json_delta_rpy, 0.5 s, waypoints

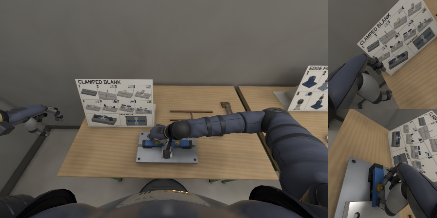R 352 31 81, -2 2 -100, 43 90 0, 5, tips 17 32 106, 18 60 108, 7 45 62, -10 42 56, -22 42 51. L 351 429 272, 0 0 -100, -98 18 0, 49, tips 15 -15 124, 24 -78 125, 6 -79 125, -10 -40 66, -21 -39 60. Base. Camera 123 -1 680, 59 -1 -80, -1 -100 0

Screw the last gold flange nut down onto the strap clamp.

{"right": {"position": {"x": 0.0, "y": -2.0, "z": -2.0}, "rotation": {"roll": -0.1, "pitch": -0.5, "yaw": -18.3}, "grip": 0.00, "thumb": {"thumb_x": 0.6, "thumb_y": 4.6, "thumb_z": -2.4}, "index": {"index_x": 1.0, "index_y": -8.0, "index_z": -4.0}, "middle": {"middle_x": 0.0, "middle_y": 0.0, "middle_z": -0.1}, "ring": {"ring_x": -0.5, "ring_y": -0.5, "ring_z": 0.7}, "little": {"little_x": 0.4, "little_y": 0.0, "little_z": -0.1}}, "left": {"position": {"x": 0.2, "y": 0.1, "z": 0.0}, "rotation": {"roll": 0.0, "pitch": 0.1, "yaw": -0.1}, "thumb": {"thumb_x": 0.1, "thumb_y": -0.1, "thumb_z": 0.0}, "index": {"index_x": -0.1, "index_y": 0.0, "index_z": -0.1}, "middle": {"middle_x": -0.1, "middle_y": 0.2, "middle_z": 0.0}, "ring": {"ring_x": 0.0, "ring_y": -0.1, "ring_z": -0.5}, "little": {"little_x": 0.2, "little_y": 0.2, "little_z": 0.2}}, "base": {"forward": 0.0, "left": 0.0, "turn_left": -0.1}}
